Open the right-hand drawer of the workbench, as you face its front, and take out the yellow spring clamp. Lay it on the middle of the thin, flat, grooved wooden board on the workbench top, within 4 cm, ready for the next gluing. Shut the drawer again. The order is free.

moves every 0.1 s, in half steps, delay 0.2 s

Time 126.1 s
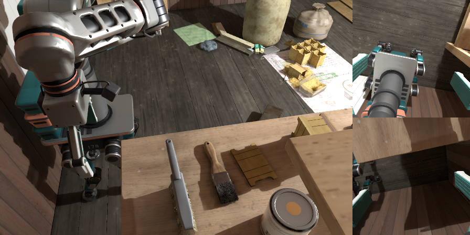C546 R443622343500600500515500401144e475580418 L471635507500600500515500401144e453575589

hold
L501500506496500499500
L501502516491500498500
L501504531481500498500
L501506544472500496500
L501506554465500496500
L500506558462500493500
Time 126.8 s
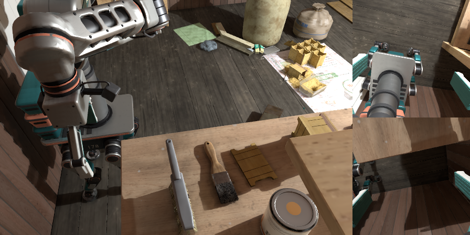C546 R443622343500600500515500401144e475580417 L471636511501600491515491402144e454578599

L497506559461500495500
L499508557461500495500
L499508557462500496500
L499508560462500496500
L499506560462500496500
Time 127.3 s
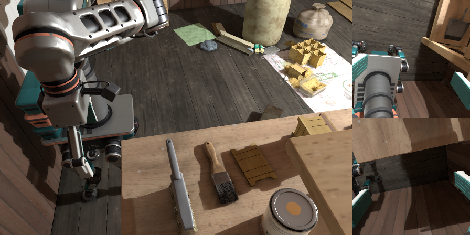C546 R443622343500600500515500401144e475580417 L471637523506593464514464408144e449593626

L502506560462500493500
L502508560462500493500
L502508560461500495500
L500508558461500495500
L500508558461500495500
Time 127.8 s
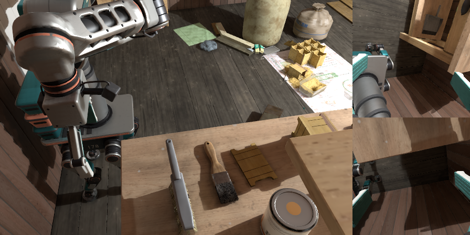C546 R443622343500600500515500401144e475580417 L471639535510580440512440421144e434611649

L500508558461500495500
L500506558462500496500
L501504554465500496500
L501504544472500496500
L501504531480500497500
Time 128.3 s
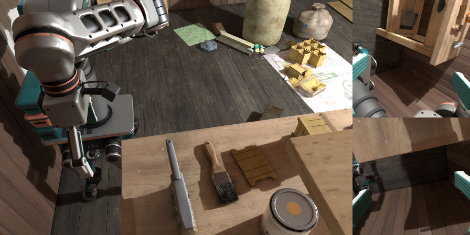C546 R443622343500600500515500401144e475580417 L471640547512560421509420440144e414625662

hold
hold
hold
hold
R502500501499502502490
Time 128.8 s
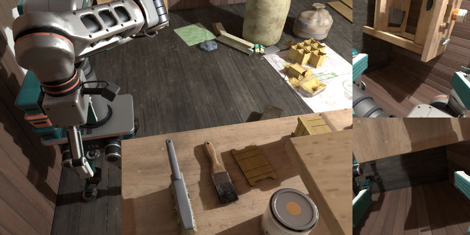C546 R443622343500600500515500401144e475580417 L471640551513553416508415448144e407628665

R504496505490508510500 L500500500
R509490512482516519481
R513486515475522526500
R516482518472522529489
R516482518469522529500
R518480519468522528491
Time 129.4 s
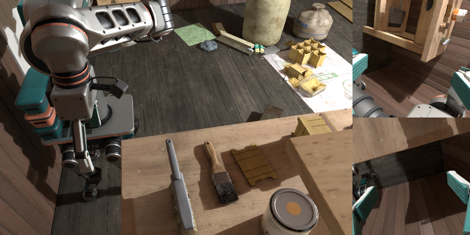C546 R445621345489599490506491401117e481592424 L471640551513553416508415448144e407628665

R521480522466520527500
R523480523465520526490
R523480523466518524500
R526480522464518523490
R527482524464516523500
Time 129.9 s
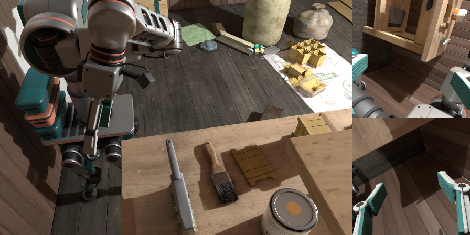C546 R448616349468590470496467406094e486613433 L471640551513553416508415448144e407628665

R530482526463514522489
R532482527463512522500
R534482529461510521490
R535484530460508519500
R537486531461508518489
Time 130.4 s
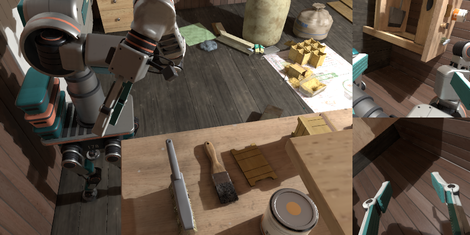C546 R454612354451573453493443418067e485633438 L471640551513553416508415448144e407628665

R539486531459506516500
R541488532459504516490
R543490533459502516500
R543492533462500513500
R532494525473500509500
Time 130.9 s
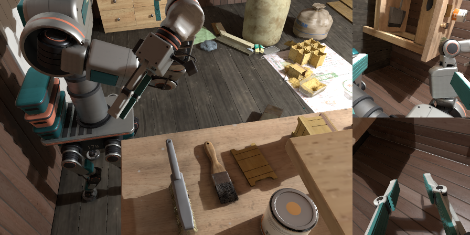C546 R462609361440550437499421439046e480651439 L471640551513553416508415448144e407628665

hold
hold
hold
hold
hold
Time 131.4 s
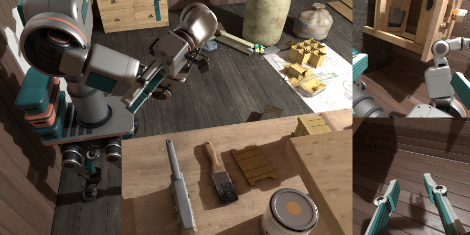C546 R467608364438536431503413452046e477657439 L471640551513553416508415448144e407628665

R502498501500498500500
R504498501
R510496503497498500500
R515494504494498501500
R519490505491496498500
R524488508491494498500
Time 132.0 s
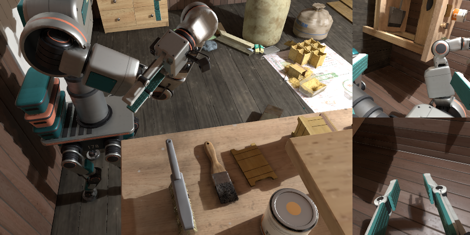C546 R469608365439535429504412453046e477657439 L471640551513553416508415448144e407628665

R528486509490492497500
R533486513487492497500
R539484515485492496500
R544482519484490498500
R548480522484488498500
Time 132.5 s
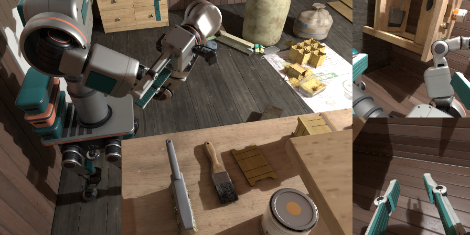C546 R474605367443531424504408460046e476658439 L471640551513553416508415448144e407628665

R554480525481488498500
R559480528480486497500
R561482532478484496500
R565482538478482496500
R568484543476482494500
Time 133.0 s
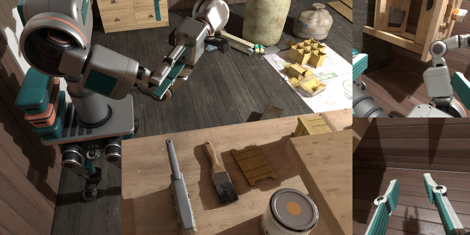C546 R486601372451521416505404473046e476659439 L471640551513553416508415448144e407628665

R574486548475482496500
R577490555475480496500
R580494560474478498500
R581498565474476498500
R583504569474474498500
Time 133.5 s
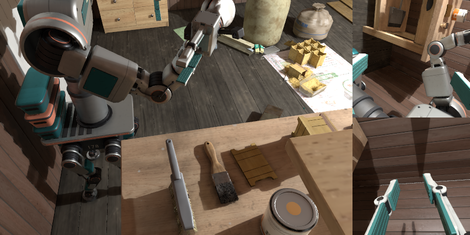C546 R501598383463507407505401491046e475661439 L471640551513553416508415448144e407628665

R584510575474474498500
R583518582472472496500e492514491
R584526588474472498500
R582536589473470499500
R580546593473470499500
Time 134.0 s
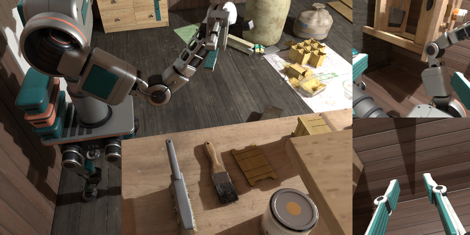C546 R518600399481489403502401511046e473664439 L471640551513553416508415448144e407628665

R578554596473470499500
R572562596473470502500
R567566593472468501500e488518483
R558568585469470501500
R549562574464470500500
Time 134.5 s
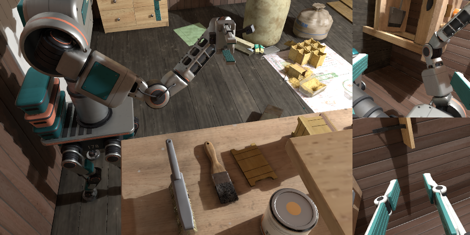C546 R534611418501470405498405530046e470668438 L471640551513553416508415448144e407628665

R537548559459472501500
R525522540450476499500
R512492520444480497500
R502468501441486495500
R492450494439490493500
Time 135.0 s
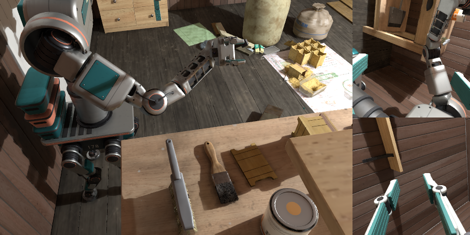C546 R541619430517442420489419557046e468671426 L471640551513553416508415448144e407628665

R486444492440492496500
R483444492438494498500
R479450494439494501500
R480458497440496502500
R479468501438496505500
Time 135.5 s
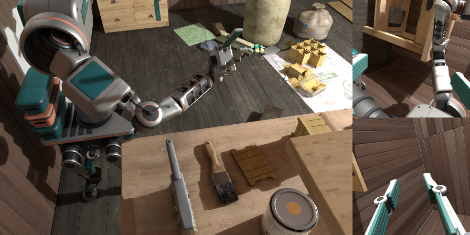C546 R538608429519414453483450585046e464664402 L471640551513553416508415448144e407628665

R478480506438496508500
R475490513433500511500
R471498528426504514500
R466504550416510511500
R462514575408518507500e432438414
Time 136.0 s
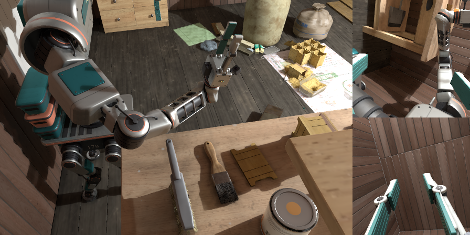C546 R534604431526403496484492598046e454652379 L471640551513553416508415448144e407628665

R462526595404524499500
R462538607402530492500
R465550610403532485500
R469562605402536477500e458462462
R475574597402536470500
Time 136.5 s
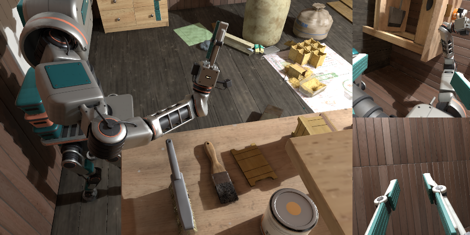C546 R526609449530420551500554584046e443640364 L471640551513553416508415448144e407628665

R482582585403538465500
R492588569405538462500
R501592557408538459500
R511594541411536458500
R519590530412536460500
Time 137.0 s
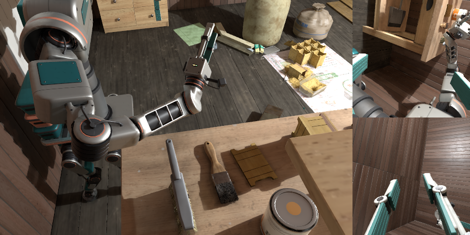C546 R522626466535459584534589529046e436634359 L471640551513553416508415448144e407628665

R526586522418534462500
R531578519424532464500
R533570516429530465500
R535560517435530467500
R535550514438528469500
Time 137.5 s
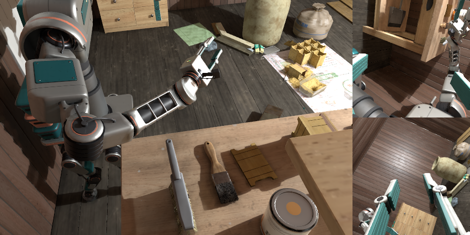C546 R528643471550497587558575469046e435631358 L471640551513553416508415448144e407628665

R533542516442528470500
R533530513445528470500
R530522511448528472500e532512520
R529510505451528472500
R528500499452528470500
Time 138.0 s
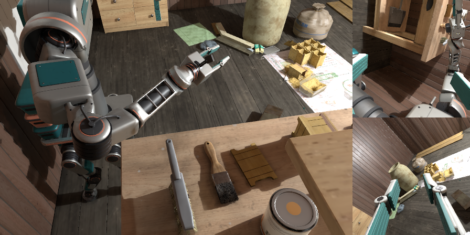C546 R535652474567517572562541433046e439635361 L471640551513553416508415448144e407628665

R526496495454528472500
R524494488454528474500
R522494484456530478500
R520496480456530481500
R518500476458530485500
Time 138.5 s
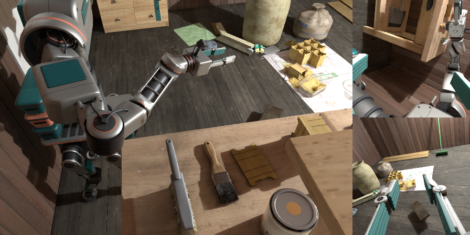C546 R540651473583522551551504414046e446636365 L471640551513553416508415448144e407628665

R516508472457530490500
R513518470455530496500e543504536
R511526470454528500500
R508532471452528503500e548494542
R505536468451526508500e548490545
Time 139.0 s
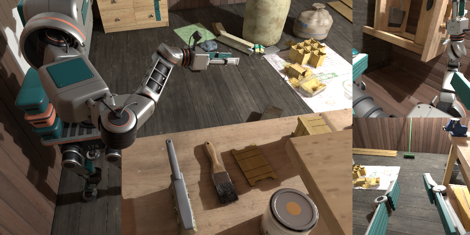C546 R543653468593528525532474409046e454638372 L471640551513553416508415448144e407628665

R500534467448526508500e548486545
R497532468447522509500e547484547
R496526469444520510500e546482548
R495518468443518509500e543480549
R493508469441518507500e543476549
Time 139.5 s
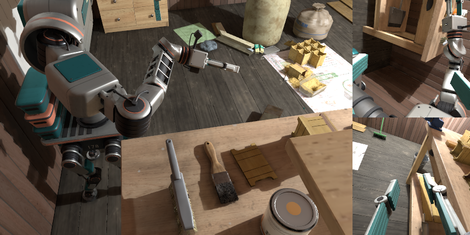C546 R543660461593536498520443420046e463635381 L471640551513553416508415448144e407629665

R492500474439516506500e542474550
R492494478439514506500e541474552
R492490484441510505500e538472552
R490488490442510506500e537470554
R491488495444508507500e537466557
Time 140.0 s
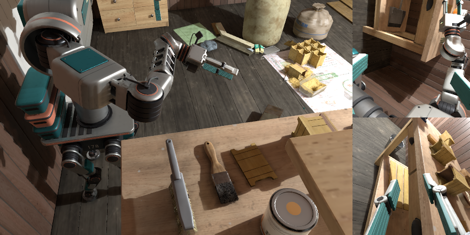C546 R542660456590534473516416449046e471630390 L471640551513553416508415448144e407628665

R490494503447508507500e536460561
R489504507453508509500e535458565
R488514509460508509500e532456566
R486524505468508508500e529458563
R486532499477510507500e525458560
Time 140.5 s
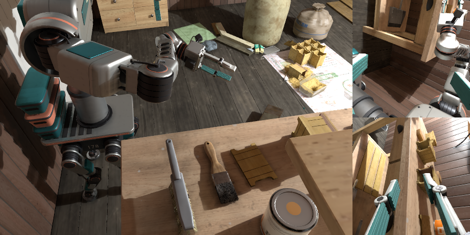C546 R539660457587525458519404481046e479622403 L471640551513553416508415448144e407628665

R486536492482514506500e519460558
R485536483488516506500e515460555
R483534476492518504500
R483530469493518502500e512462550
R486524466493520499500
